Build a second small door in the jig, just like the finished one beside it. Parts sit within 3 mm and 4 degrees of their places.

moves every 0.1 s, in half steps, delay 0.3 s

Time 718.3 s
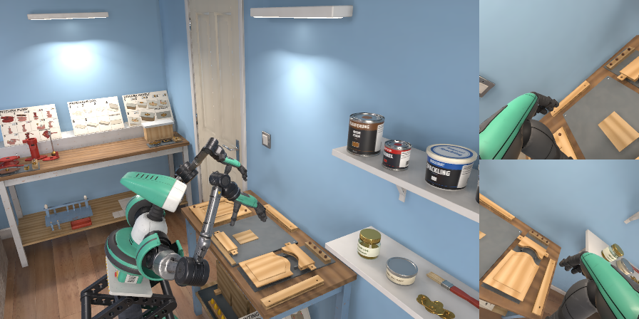C522 R503688554500600500593500538096t515488623i521606624m504606625r487607622l472604602e455711508 L488699663500600500407500462096t515512623i521394624m504394625r487393622l472396602e424705704

hold
E510505
E536517
E569532
E596544
E606549
E595544
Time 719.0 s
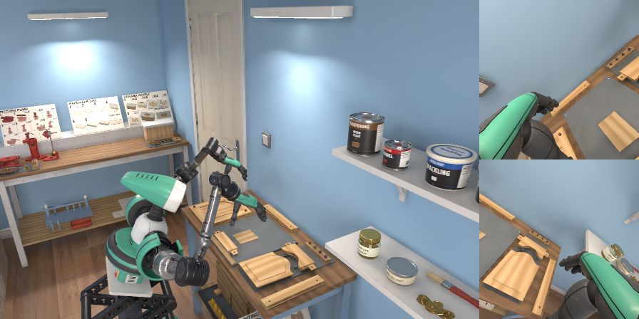C522 R502688554500600500593500538096t515488623i521606624m504606625r487607622l472604602e455711508 L488699663500600500407500462096t515512623i521394624m504394625r487393622l472396602e424705704

E564530
hold
hold
hold
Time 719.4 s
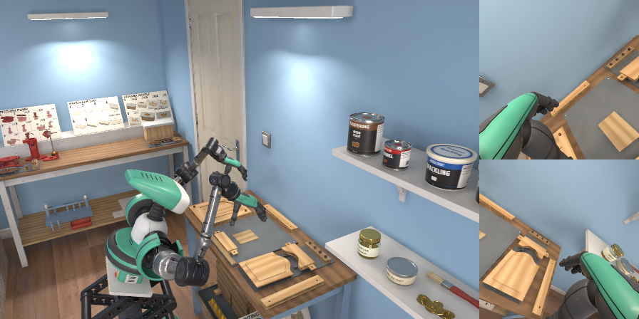C522 R503688554500600500593500538096t515488623i521606624m504606625r487607622l472604602e455711508 L488699663500600500407500462096t515512623i521394624m504394625r487393622l472396602e424705704

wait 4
R500502500 L500502500
Re496496492 Le497496505
R500502500e490490486 L500502500e493490507
Re483484482 Le487484508
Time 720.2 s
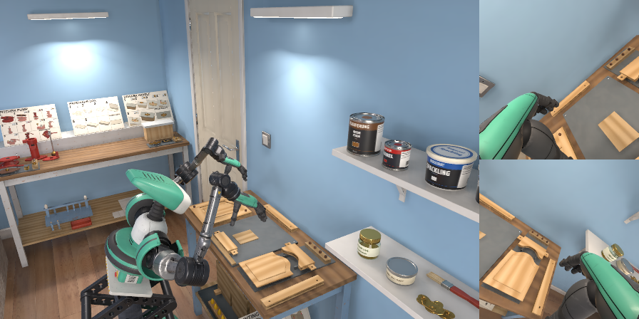C522 R503688554500600500593500538096t515488623i521606624m504606625r487607622l472604602e455711508 L488699663500600500407500462096t515512623i521394624m504394625r487393622l472396602e424705704

Re480484479 L499504502e486484510
Re478480478 Le484480509
Re478480478 Le484478509
Re480480479 Le484480509
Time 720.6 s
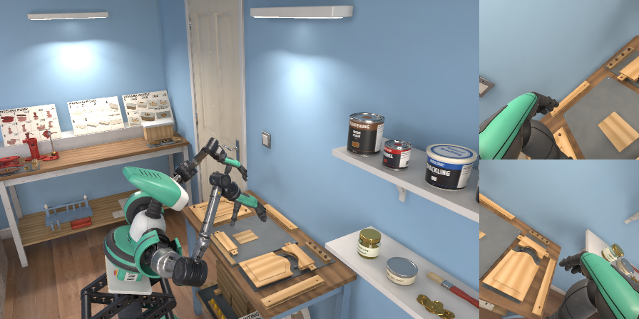C522 R503688554500600500593500538096t515488623i521606624m504606625r487607622l472604602e452709506 L488699663500600500407500462096t515512623i521394624m504394625r487393622l472396602e422703705

R500500500e478478478 L498500499e483478508
Re476472479 Le481472507
R498500499e476476482 Le482476505
R498500499e483482486 L500500500e488484504
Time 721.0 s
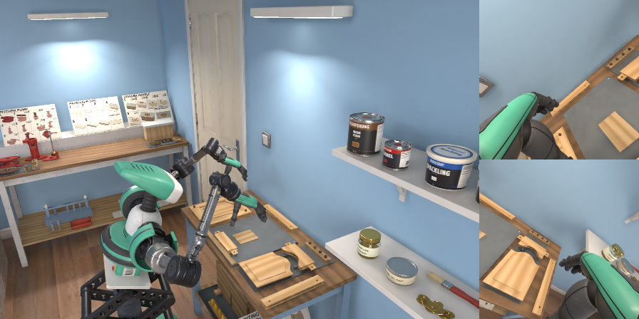C522 R503688554500600500593500538096t515488623i521606624m504606625r487607622l472604602e448705502 L488699663500600500407500462096t515512623i521394624m504394625r487393622l472396602e419698707

R500498500
L500496500
hold
hold
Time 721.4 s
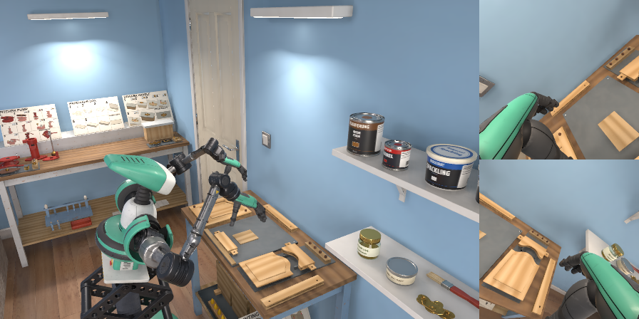C522 R502688554500600500593500538096t515488623i521606624m504606625r487607622l472604602e443700498 L488699663500600500407500462096t515512623i521394624m504394625r487393622l472396602e415693708

hold
hold
hold
B502498500
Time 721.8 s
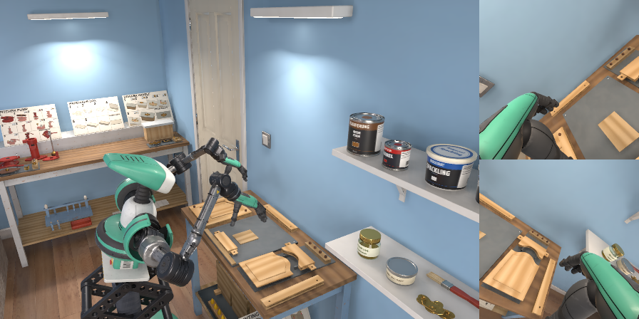C522 R503688554500600500593500538096t515488623i521606624m504606625r487607622l472604602e443700498 L488699663500600500407500462096t515512623i521394624m504394625r487393622l472396602e415693708

B508491500
B517482500
B524474500
L511504495 B528471500
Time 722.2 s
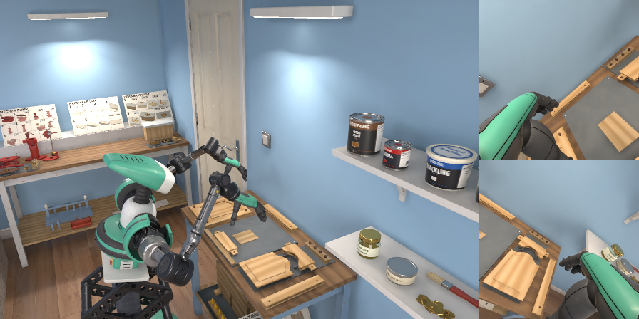C522 R502688554500600500593500538096t515488623i521606624m504606625r487607622l472604602e443699498 L488699663500600500407500462096t515512623i521394624m504394625r487393622l472396602e416693708

B527471500
B523475500
B515483500
hold
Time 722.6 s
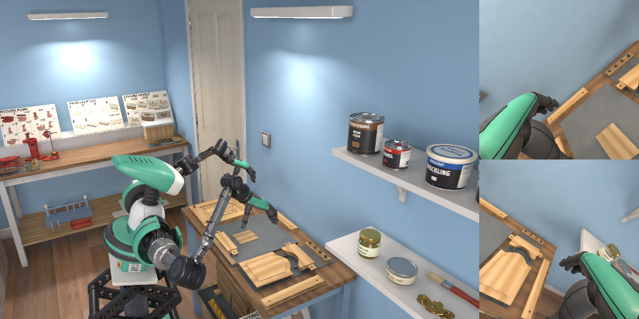C522 R513688549500600500593500538096t515488623i521606624m504606625r487607622l472604602e456699492 L499699658500600500407500462096t515512623i521394624m504394625r487393622l472396602e428693703

hold
hold
hold
hold
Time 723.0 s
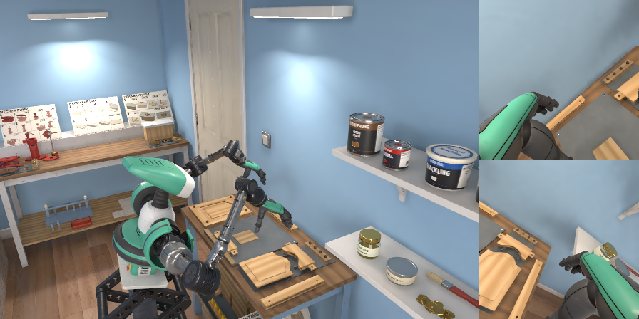C522 R525689543500600501593500538096t515488623i521606624m504606625r487607622l472604602e465699488 L511699652499600500407499462096t515512623i521394624m504394625r487393622l472396602e437693698

hold
hold
hold
hold
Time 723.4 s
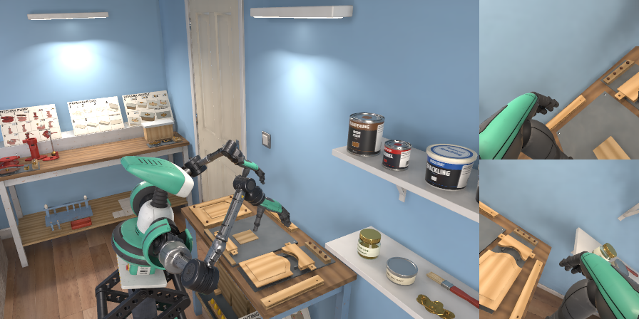C522 R524688544500600500593500538096t515488623i521606624m504606625r487607622l472604602e464699488 L510699653500600500407500462096t515512623i521394624m504394625r487393622l472396602e437693698

hold
E497502
E480511
E455525
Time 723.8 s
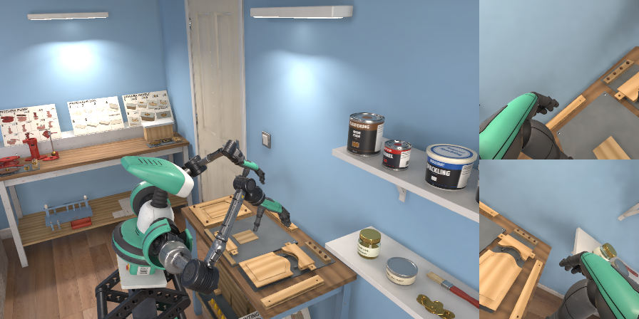C522 R524688544500600500593500538096t515488623i521606624m504606625r487607622l472604602e464699488 L510699653500600500407500462096t515512623i521394624m504394625r487393622l472396602e437693698

E434537
E433538
E452527
hold
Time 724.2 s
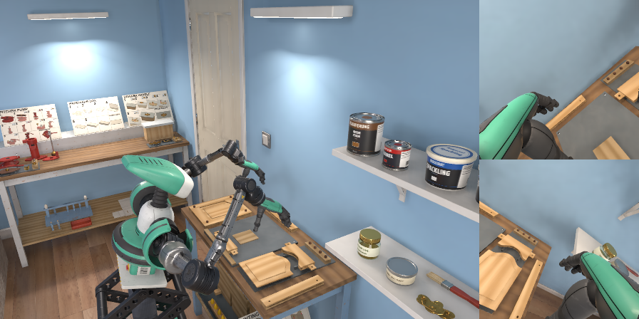C522 R524688544500600500593500538096t515488623i521606624m504606625r487607622l472604602e464699488 L510699653500600500407500462096t515512623i521394624m504394625r487393622l472396602e437693698

hold
hold
hold
hold
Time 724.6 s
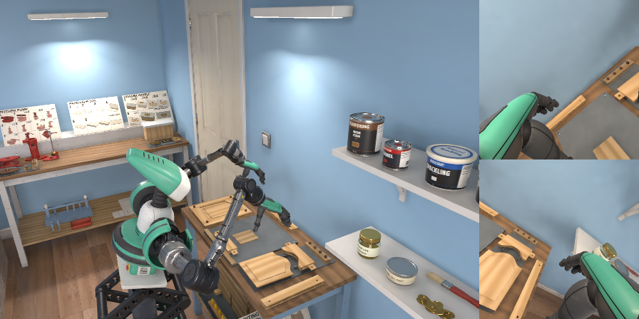C522 R524688544500600500593500538096t515488623i521606624m504606625r487607622l472604602e464699488 L510699653500600500407500462096t515512623i521394624m504394625r487393622l472396602e437693698

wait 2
Li499500500m500507500r500502500
Li497500500m500533494r500520501l501508504
Li495500500m501555473r501551487l503537506
Li495500500m502551457r502562458l507561486
Lm502528461r502542447l506554460
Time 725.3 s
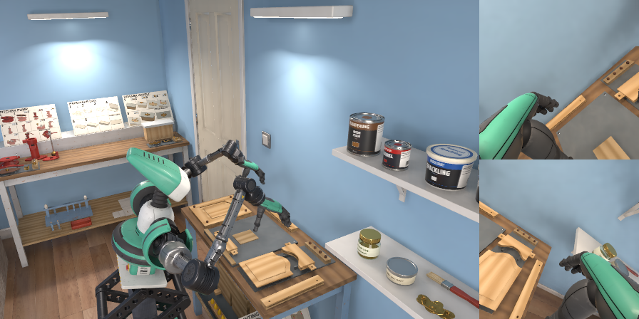C522 R524688544500600500593500538096t515488623i521606624m504606625r487607622l472604602e464699488 L510699653500600500407500462096t515512623i521394624m504398625r487395622l472396602e437693698

Lm501509478r502516462l505527456
Lm500503492r501502486l501504474
Lm500500494r500500498l500500491
Lr500500498
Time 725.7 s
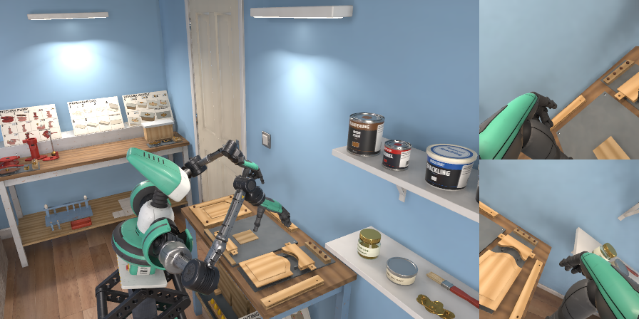C522 R524688544500600500593500538096t515488623i521606624m504606625r487607622l472604602e464699488 L510699653500600500407500462072t515512623i515395624m506456582r489460576l479461579e437693698

Ri499500500m500495500r500499500 Ll500500498
Ri497500500m500471496r500482501l500495503 Lr500500498l500500498
Ri495500500m501447477r501452490l503467506 Lr500500498
Ri495500500m502447460r502438461l507440489 Ll500500498
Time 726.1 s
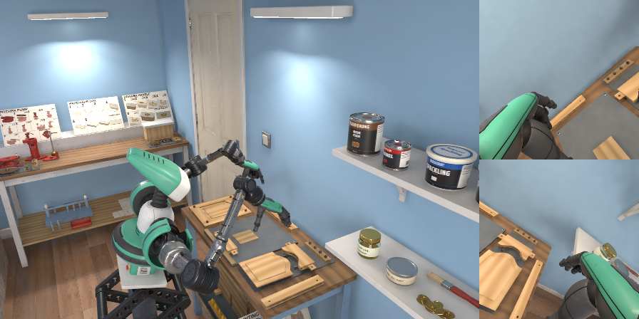C522 R524688544500600500593500538096t515488623i521606624m504606625r487607622l472604602e464699488 L510699653500600500407500462072t515512623i515395624m506456574r490460569l479462563e437693698

Rm502469455r502456449l507443460 Lr500499499
Rm501489471r501482461l502470455
Rm500499489r501498481l500495471 Ll500499499
Rm500499497l501501489
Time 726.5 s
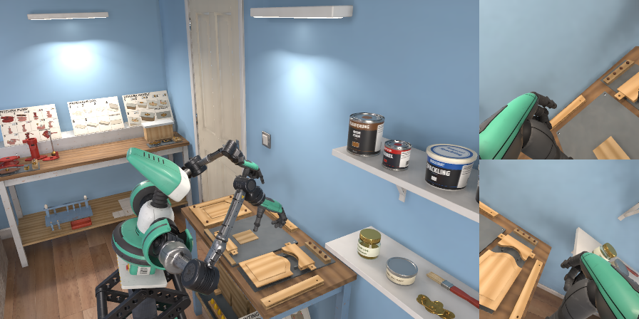C522 R524688544500600500593500538074t515488623i516605624m505548595r489547598l477555602e464699488 L510699653500600500407500462072t515512623i515395624m506456574r490461567l479462561e437693698

Rr500500495l501500495
Rl501500497
hold
hold
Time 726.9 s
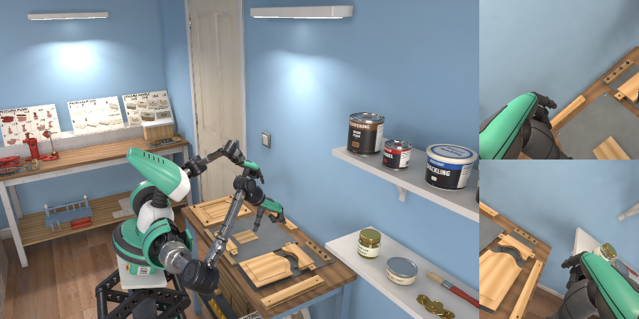C522 R524688544500600500593500538072t515488623i515605624m506544575r490540568l478539562e464699488 L510699653500600500407500462072t515512623i515395624m506456574r490460566l478461559e437693698

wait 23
R501508502 L500506494
R503520505502500501500 L500516485498500499500e497496503
R504536507504498501500e496522493 L501530475496498499500e495496505
R507548510505498504500 L503540468495498496500
R509554513508498502500 L502542455493498496500
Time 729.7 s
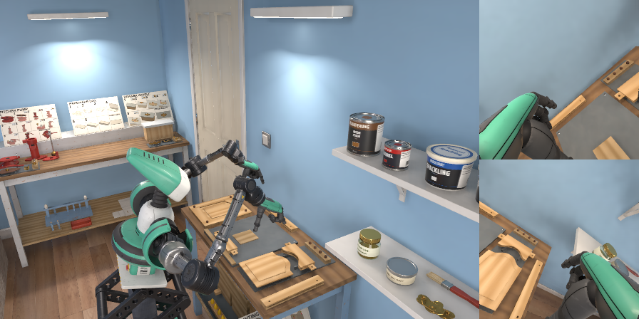C522 R524688544500600500593500538072t515488623i515605624m506543575r490540566l479539560e464700488 L510699653500600500407500462072t515512623i515395624m506456574r490460566l478461559e437693698

R511572513507498504500 L499560452492498498500
R513570514507498504500 L503558451493498496500
R513570514507498504500 L503558451493498496500e512522493
R513570514508498502500 L502558451493498496500
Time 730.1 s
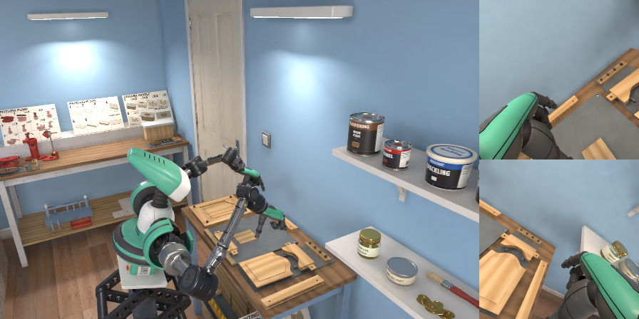C522 R526698546499600504592500539072t515488623i515605624m506543575r490540566l479539560e463705486 L510707645501600496408500461072t515512623i515395624m506456574r490460566l478461559e438695698

R510568515508498502500 L501558452493498496500
R510570515507498504500 L501560452492498498500
R512570516507498504500 L503560453492498498500
R512572516510498503500 L503558453493498496500
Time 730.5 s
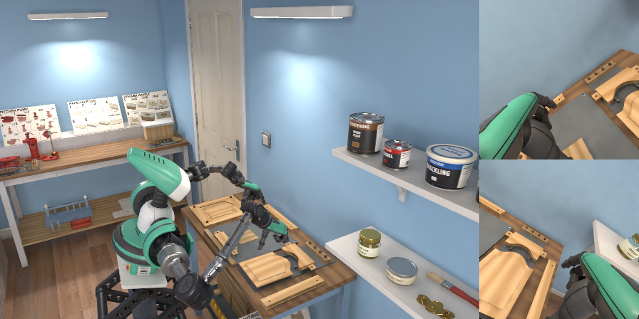C522 R529714550496600509591500540072t515488623i515605624m506543575r490540566l479539560e459710483 L511720634505600491408501460072t515512623i515395624m506456574r490460566l478461559e441700697

R511572513510498503500 L502558451493498496500
R511570513508498502500 L502556451491498495500e516524482
R511568513508498502500 L501556452493498496500
R509564513508498502500 L502554457493498496500
